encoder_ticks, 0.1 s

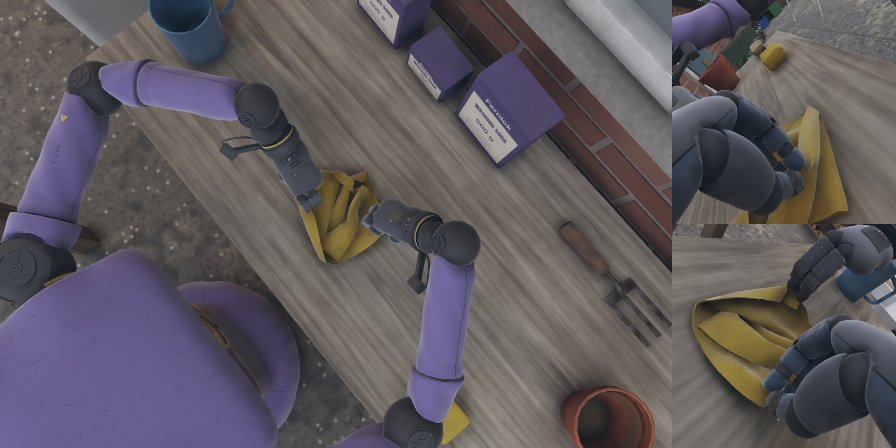R joints 103 15 -73 61 113 -84 -58, 611 -42 52, -1 2 -100, -25 97 2, 0, tips 18 36 103, 26 47 105, 7 48 105. L joints 102 41 -76 97 118 -64 -40, 538 95 61, -1 -18 -98, 4 98 -18, 0, tips 17 -33 105, 26 -46 106, 7 -46 106. Torso joints 177. Camera 472 -88 1041, 8 11 -99, 77 -64 -1
3221,2223,1222,2740,3330,1092,1384,0,18,36,103,26,47,105,7,48,105,3206,2515,1184,3154,3390,1319,1591,0,17,-33,105,26,-46,106,7,-46,106,177

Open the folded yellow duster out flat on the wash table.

3225,2244,1223,2782,3322,1115,1440,0,18,38,102,26,45,104,7,48,105,3218,2525,1181,3173,3373,1332,1631,0,17,-38,103,26,-41,104,7,-44,105,177
